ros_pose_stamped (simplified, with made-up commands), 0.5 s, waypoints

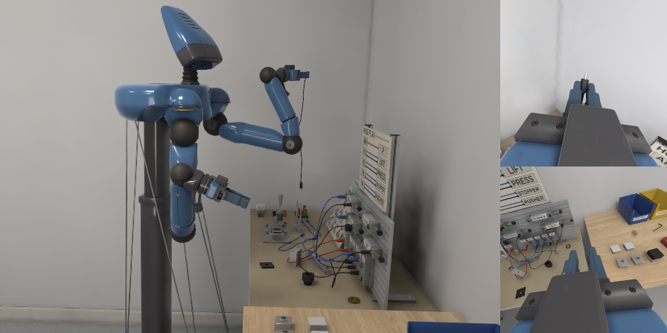R 376 -470 397, 92 13 -38, 14 -99 0, 24. L 464 377 816, 65 75 4, 76 -66 0, 14. Base. Camera 706 -2009 785, -20 97 -17, 98 21 3
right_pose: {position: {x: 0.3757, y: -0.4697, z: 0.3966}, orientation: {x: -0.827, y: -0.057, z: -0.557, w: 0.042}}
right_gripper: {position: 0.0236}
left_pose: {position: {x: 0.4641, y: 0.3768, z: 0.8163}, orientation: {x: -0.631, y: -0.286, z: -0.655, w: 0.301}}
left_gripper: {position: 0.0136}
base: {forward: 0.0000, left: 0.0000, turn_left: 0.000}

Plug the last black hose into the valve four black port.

right_pose: {position: {x: 0.3760, y: -0.4684, z: 0.3970}, orientation: {x: -0.827, y: -0.058, z: -0.557, w: 0.041}}
left_pose: {position: {x: 0.4645, y: 0.3786, z: 0.8158}, orientation: {x: -0.631, y: -0.287, z: -0.655, w: 0.301}}
left_gripper: {position: 0.0000}
base: {forward: -0.0078, left: -0.1182, turn_left: 0.000}
